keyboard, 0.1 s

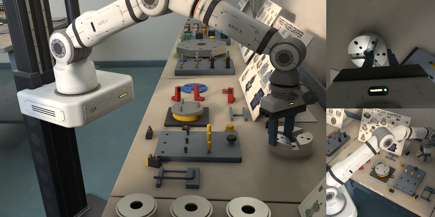R 282 429 779, 0 100 0, -90 0 -43, 38. Base. Camera 468, -2 39 92, 100 5 0

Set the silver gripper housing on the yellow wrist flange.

> r4 q1 x13
